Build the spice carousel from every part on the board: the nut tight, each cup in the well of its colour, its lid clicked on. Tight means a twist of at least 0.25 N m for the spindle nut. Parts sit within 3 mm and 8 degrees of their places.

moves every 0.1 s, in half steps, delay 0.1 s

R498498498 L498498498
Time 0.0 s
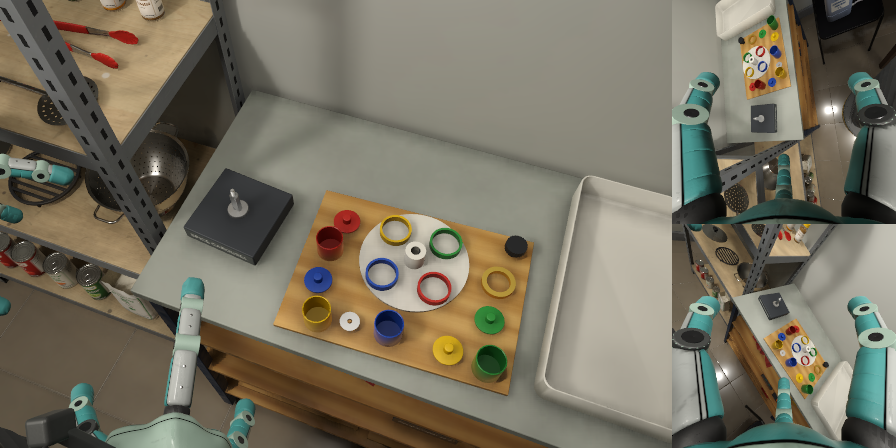C558 R461621290481550585596492526142t500418647i571541647m429541647e516638211 L413628330568573501493508401142t500582647i571459647m429459647e335625371

B501499503
B504496512
B507492523
B511488535
B514485546
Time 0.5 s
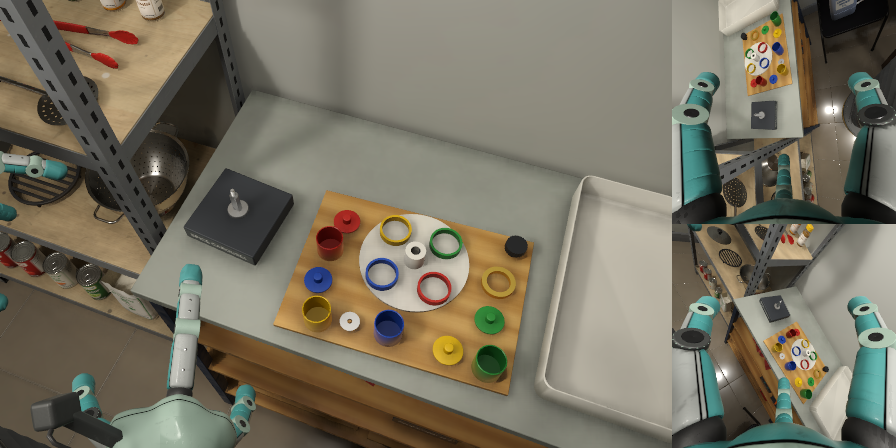C558 R461621294477550584595492531142t500418647i571541647m429541647e519638216 L411628331568573505498508400142t500582647i571459647m429459647e333625370

B518482556
R500498498 B521479564
B523477570
B524476575
B525475579
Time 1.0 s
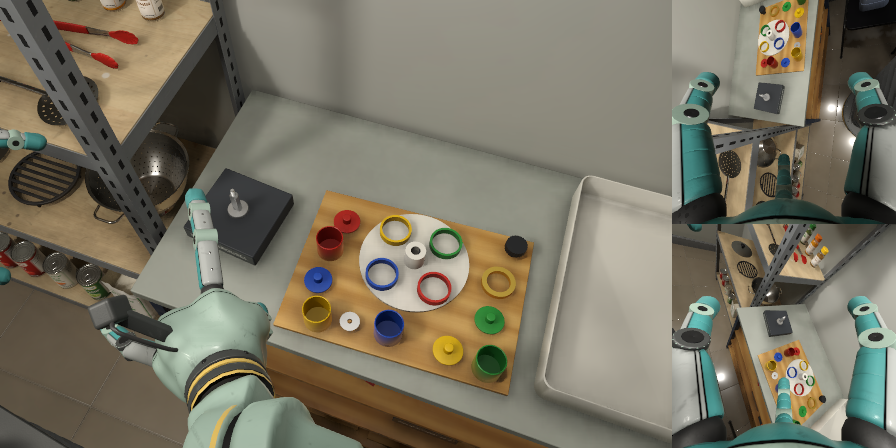C558 R462621313459550576585492551142t500418647i571541647m429541647e534638248 L404628338565573520520508402142t500582647i571459647m429459647e319625359

B526474580
B525474579
B524475576
B523477572
B522479566
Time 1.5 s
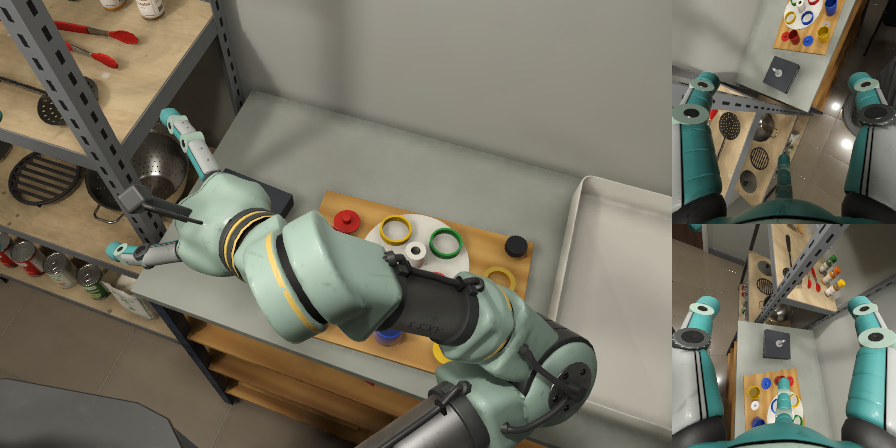C558 R455621337438550561567492574142t500418647i571541647m429541647e543638295 L393628344557573538548508412142t500582647i571459647m429459647e306625340

B519481558
B515484549
B512488539
B508491527
B504495515
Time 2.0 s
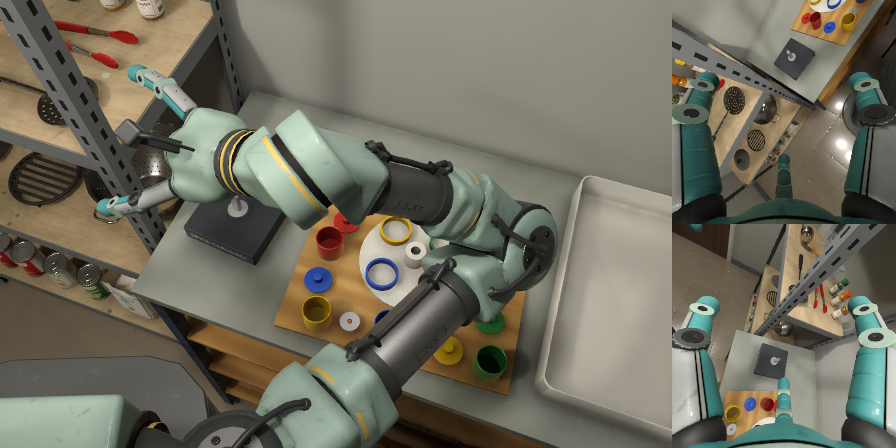C558 R447621351428550549552492585142t500418647i571541647m429541647e541638329 L385628347549573547563508423142t500582647i571459647m429459647e299625325

hold
hold
hold
hold
hold
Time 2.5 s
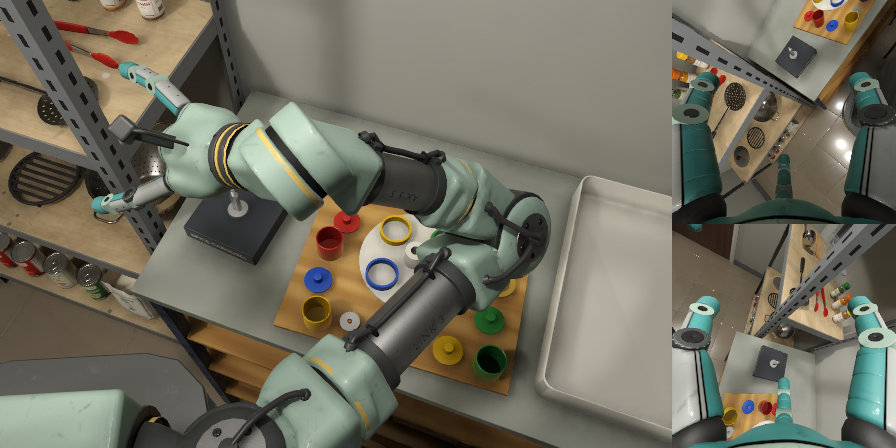C558 R446621351427550548551492586142t500418647i571541647m429541647e540638333 L384628346548573548564508424142t500582647i571459647m429459647e299625323

hold
hold
hold
hold
R500498498
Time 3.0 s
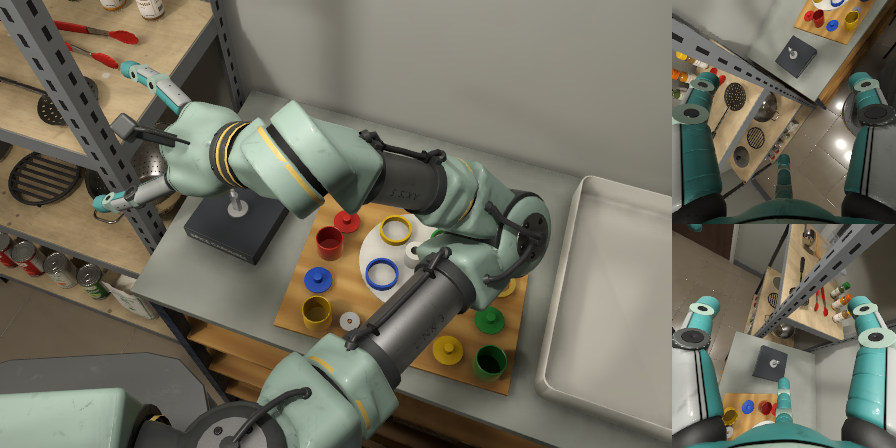C558 R446621352427550548551492586142t500418647i571541647m429541647e540638333 L384628347548573548564508424142t500582647i571459647m429459647e299625323

R505502507494504501500
R514512525483512503500e508504489
R526526545467524504500e515500482
R544544569452538505500e525500472 L500498498
R565566589437554509500e531500463
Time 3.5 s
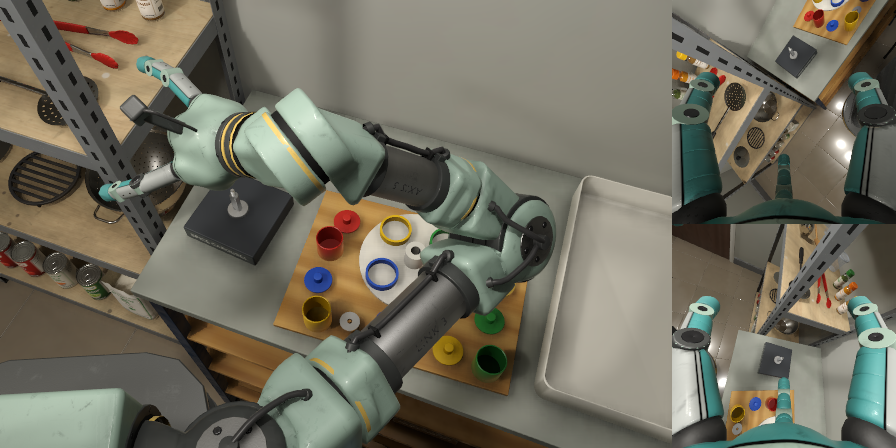C558 R449624356430554547557502582142t500418647i571541647m429541647e542638332 L384628347548573548564508424142t500582647i571459647m429459647e299625323

R590590606425568511500e539504454
R621616616417584511500e545504445
R654644616411598510500e546498439
R689668602409610508500e550498430
R722686577409620506500e548496425
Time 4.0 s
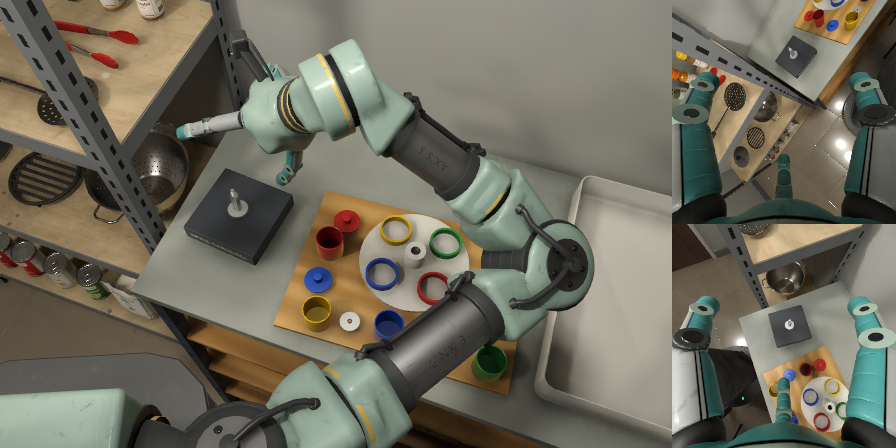C558 R470646378449575543586540531142t500418647i571541647m429541647e549639322 L384628347548573548564508424142t500582647i571459647m429459647e299625323

R750698544414626501500e547494421
R767700506421630496500e543496420
R774690467428628491500e539492422
R768672433435622486500e531496429
R751648408444612484500e526496434
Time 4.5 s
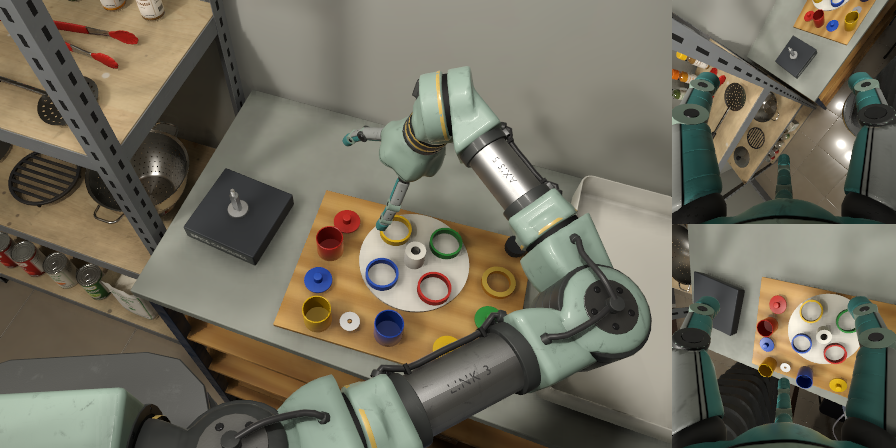C558 R521685384479595524570531436142t500418647i571541647m429541647e559637306 L384628347548573548564508424142t500582647i571459647m429459647e299625323

R721620394455598481500e523492443
R682592395465580481500
R636562411475560483500
R587536437484540489500
R545516464
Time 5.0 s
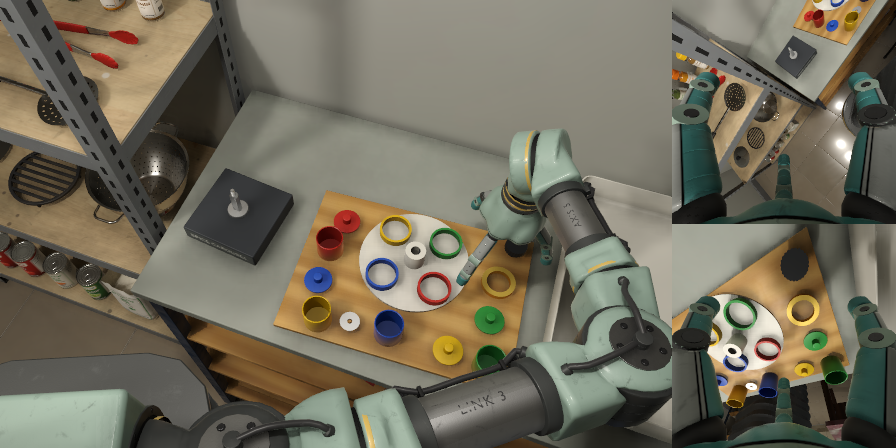C558 R560707365498600503522503403142t500418647i571541647m429541647e564636294 L384628347548573548564508424142t500582647i571459647m429459647e299625323

hold
R503500492498504498500
hold
R498496498
hold
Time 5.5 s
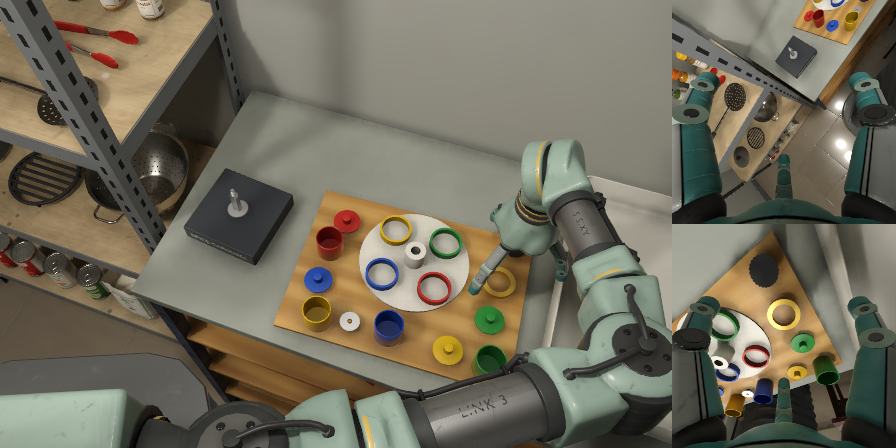C558 R564708362500600500515500401142t500418647i571541647m429541647e564636292 L384628347548573548564508424142t500582647i571459647m429459647e299625323

R498498500t500504500i497498500m503498500
R496506497t500512500i490494500m510494500
R494518497t500512500i490494500m510494500
R495526495t500510499i491495499m509495499
R496532497t500506500i491495500m509495500
R496532497t500505500i490495500m510495500
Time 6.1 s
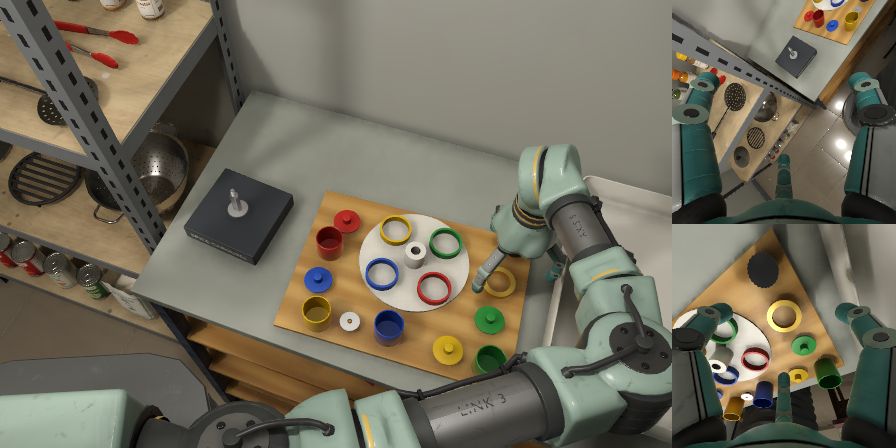C558 R564712362500600500515500401120t500432647i559534647m441534647e564637293 L384628347548573548564508424142t500582647i571459647m429459647e299625323

R496534497t500505500i490494500m510494500
R496540497t500506500i490494500m510494500
R497550495t500507500i490494500m510494500
R498554498t500508500i490494500m510494500
R498550498t500509500i491495500m509495500
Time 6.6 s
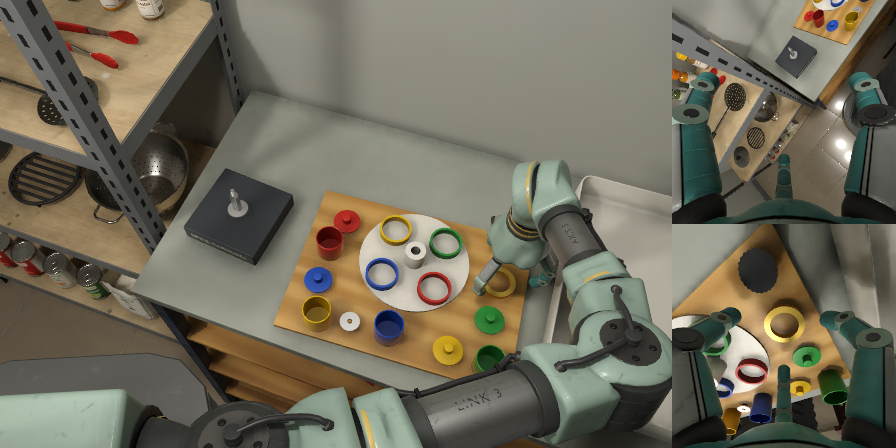C558 R564720362500600500515500401091t500441647i544525647m456525647e563639294 L384628347548573548564508424142t500582647i571459647m429459647e299625323

R498534498t500509500i496498500m504498500
Rt500509500i497498500m503498500
Rt500505500m501499500
Rt500504499i491495498m509495498
Rt500503500i499500500m501500500
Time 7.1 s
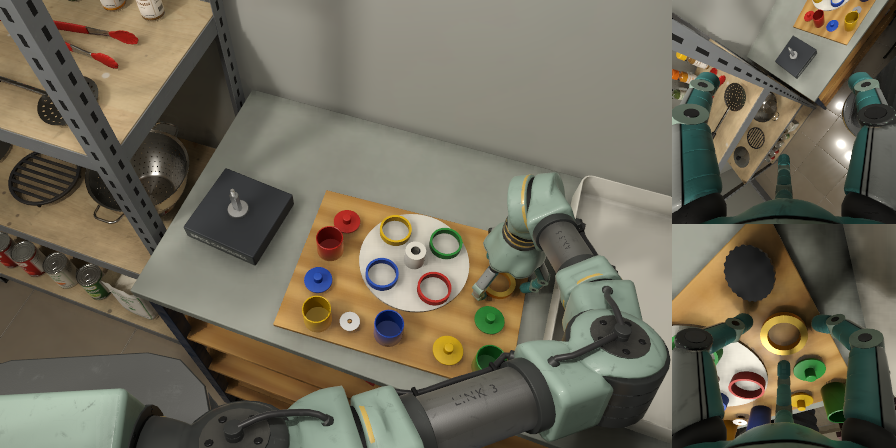C558 R564726362500600500515500401072t500453647i537521647m463521647e563642295 L384628347548573548564508424142t500582647i571459647m429459647e299625323

Rt500506499i494497499m506497499
Rt500503501i504502501m496502501
Rt500501500
hold
R496494497
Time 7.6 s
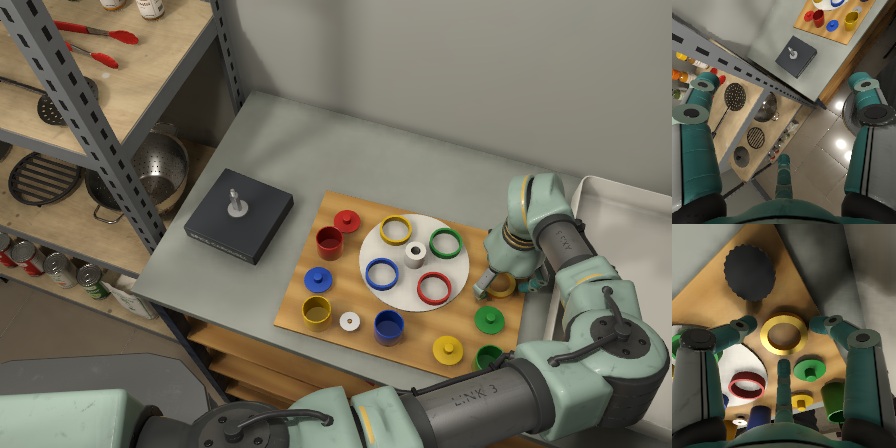C558 R564726362500600500515500401067t500458647i536521647m464521647e563642295 L384628347548573548564508424142t500582647i571459647m429459647e299625323

hold
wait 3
R498498498
R500502498
R500506498
R500510498
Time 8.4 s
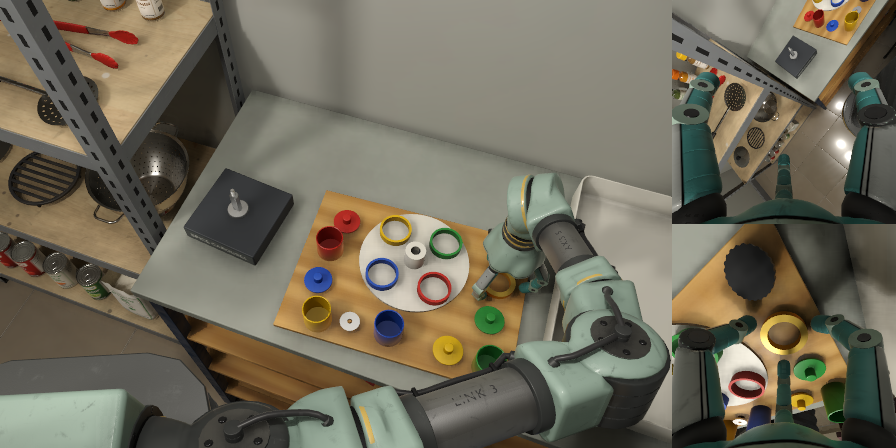C558 R564726362500600500515500401069t500457646i537521647m463521647e563642295 L384628347548573548564508424142t500582647i571459647m429459647e299625323

R498510498
R498510498
hold
R498496498
hold
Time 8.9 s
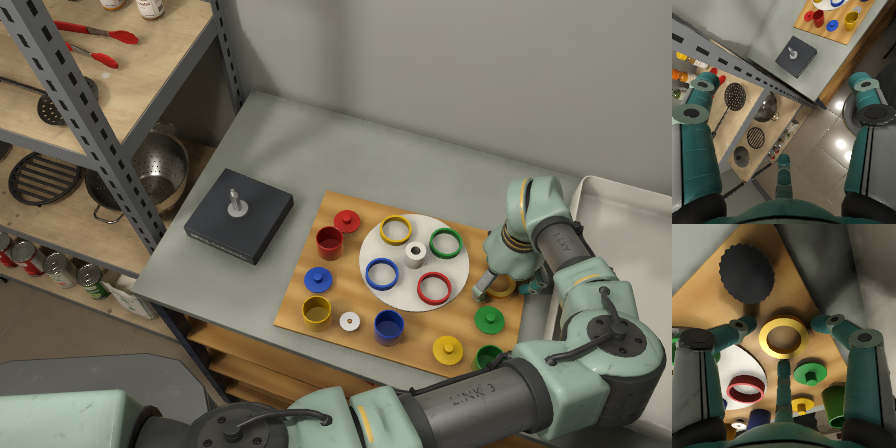C558 R564728362500600500515500401069t500457646i537521647m463521647e562642296 L384628347548573548564508424142t500582647i571459647m429459647e299625323

hold
R498496498
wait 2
Rt500506500i494497500m506497500
Rt500512500i489494500m511494500
hold
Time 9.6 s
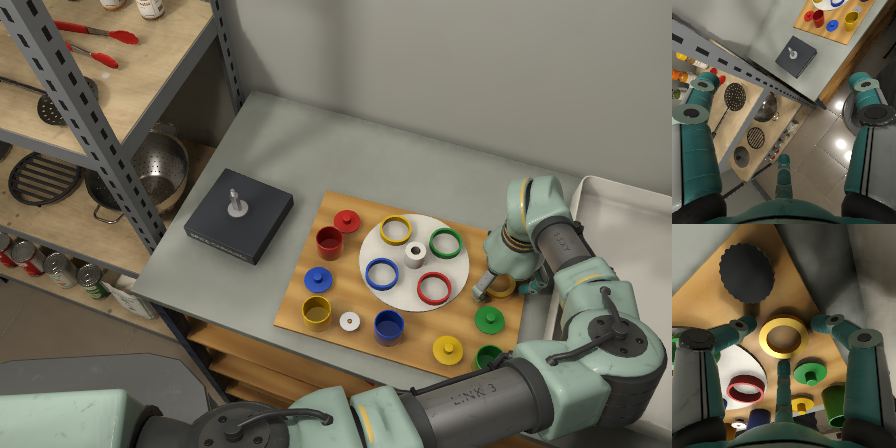C558 R564728362500600500515500401067t500459646i536521647m464521647e563642296 L384628347548573548564508424142t500582647i571459647m429459647e299625323

Rt500503500i495497499m505497499
Rt500504498i493496497m508495497
Rt500507497i489494495m511493495
R498492498i490494496m510494496
R498478498
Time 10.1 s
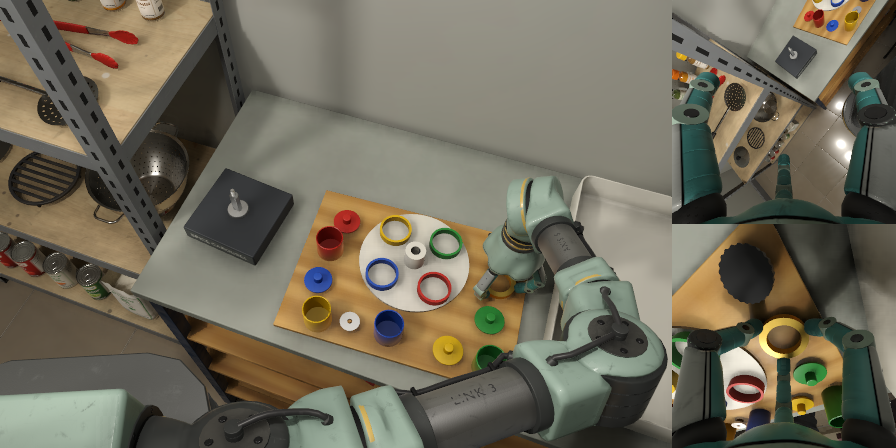C558 R564728361500600500515500401053t500465646i530517646m470516646e563642296 L384628347548573548564508424142t500582647i571459647m429459647e299625323

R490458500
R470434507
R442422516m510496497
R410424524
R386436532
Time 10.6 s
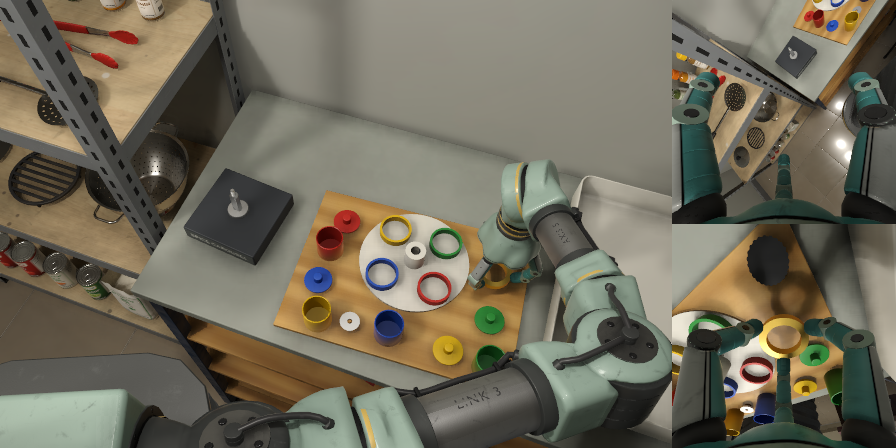C558 R559719363500600500515500401053t500465646i530517646m471517646e563640295 L384628347548573548564508424142t500582647i571459647m429459647e299625323

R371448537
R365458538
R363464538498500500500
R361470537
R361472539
